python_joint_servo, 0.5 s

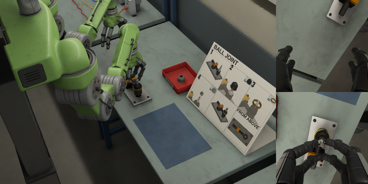R joints -51 27 29 49 130 134 -15, 421 222 113, 0 -1 -100, -96 -29 0, 11, tips 18 -13 145, 18 14 145, -18 5 142, -18 -6 142. L joints 38 -3 75 41 61 -149 48, 442 480 181, 0 0 -100, -91 -42 0, 126, tips 18 74 146, 18 -74 146, -18 -74 147, -18 74 147. Torso joints 807. Base. Camera -70 -1061 1260, 27 69 -67, 90 -43 -8
right.servo_j([-0.891, 0.469, 0.514, 0.854, 2.273, 2.332, -0.263])
right.gripper.move(0.011)
right.move_thumb(0.018, -0.013, 0.145)
right.move_index(0.018, 0.014, 0.145)
right.move_middle(-0.018, 0.005, 0.142)
right.move_ring(-0.018, -0.006, 0.142)
left.servo_j([0.661, -0.059, 1.314, 0.720, 1.059, -2.594, 0.831])
left.gripper.move(0.126)
left.move_thumb(0.018, 0.074, 0.146)
left.move_index(0.018, -0.074, 0.146)
left.move_middle(-0.018, -0.074, 0.147)
left.move_ring(-0.018, 0.074, 0.147)
torso.move(0.807)
base.move(0.000, 0.000, 0.000)

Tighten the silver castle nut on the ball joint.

right.servo_j([-0.878, 0.515, 0.439, 0.884, 2.281, 2.334, 0.119])
right.gripper.move(0.000)
right.move_thumb(0.018, 0.000, 0.139)
right.move_index(0.017, -0.008, 0.136)
right.move_middle(-0.018, -0.007, 0.136)
right.move_ring(-0.018, 0.007, 0.136)
left.servo_j([0.661, -0.057, 1.313, 0.719, 1.059, -2.594, 0.831])
left.move_thumb(0.018, 0.074, 0.147)
left.move_index(0.018, -0.074, 0.147)
left.move_middle(-0.018, -0.073, 0.147)
